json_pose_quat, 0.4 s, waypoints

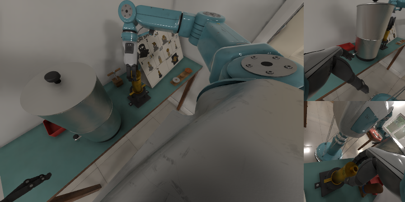R 437 -287 206, 0 0 -100, -56 83 0, 51, tips 15 11 124, 21 77 125, 4 77 125. L 313 205 152, -22 -63 -74, -94 33 0, 96, tips 15 12 123, 21 -106 124, 4 -106 125. Base. Camera 129 -52 568, 35 -40 -85, -76 -65 0
{"right": {"position": [0.437, -0.287, 0.206], "rotation": [0.001, 0.295, -0.955, -0.002], "gripper": 0.051, "thumb": [0.015, 0.011, 0.124], "index": [0.021, 0.077, 0.125], "middle": [0.004, 0.077, 0.125]}, "left": {"position": [0.313, 0.205, 0.152], "rotation": [0.292, 0.540, -0.762, 0.205], "gripper": 0.096, "thumb": [0.015, 0.012, 0.123], "index": [0.021, -0.106, 0.124], "middle": [0.004, -0.106, 0.125]}, "base": [0.000, 0.000, 0.000]}

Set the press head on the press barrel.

{"right": {"position": [0.436, -0.287, 0.205], "rotation": [-0.001, 0.298, -0.955, -0.001], "gripper": 0.036, "thumb": [0.017, 0.042, 0.118], "index": [0.020, 0.057, 0.121], "middle": [0.004, 0.065, 0.122]}}
